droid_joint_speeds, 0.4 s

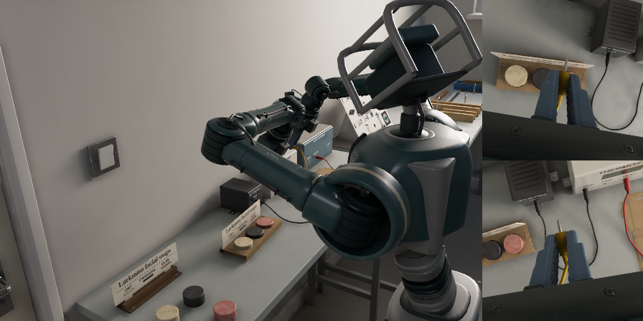R joints 126 62 -112 119 -92 76 -124, 465 -263 1090, 42 0 -91, 0 -100 0, 11. L joints 109 4 -93 97 78 -88 93, 461 -68 1088, 51 -1 -86, 0 -100 1, 11. Torso joints 403. Base. Camera -237 958 1604, 55 -75 -37, -81 -58 -4

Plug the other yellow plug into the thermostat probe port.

[0.00, 0.00, 0.00, 0.00, 0.00, 0.00, 0.01, 1.00, 0.00, 0.01, 0.00, 0.01, 0.00, 0.00, 0.00, 1.00, 0.000, -0.009, -0.176, 0.000]
